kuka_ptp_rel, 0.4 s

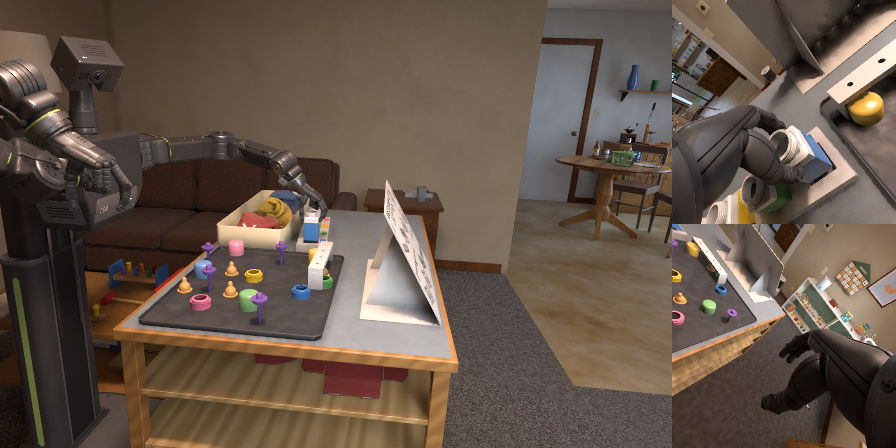R joints 30 127 -24 101 138 -59 -26, 384 -473 333, 0 0 -100, 96 29 0, 56, tips 13 5 105, 20 74 105, 5 74 105, -9 34 55, -18 33 50. L joints 95 60 -100 93 66 -56 47, 606 325 114, 0 0 -100, -100 -9 0, 45, tips 13 -11 105, 20 -68 105, 5 -68 105, -9 -35 47, -18 -35 43. Torso joints 669. Base. Camera 839 -1154 521, -10 96 -27, 99 11 4

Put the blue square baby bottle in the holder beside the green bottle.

R: GRIP(56.4)
L: PTP_REL {A1 -1.16, A2 -0.10, A3 -0.21, A4 -0.05, A5 -1.06, A6 1.01, A7 0.77}
L: GRIP(30.1)
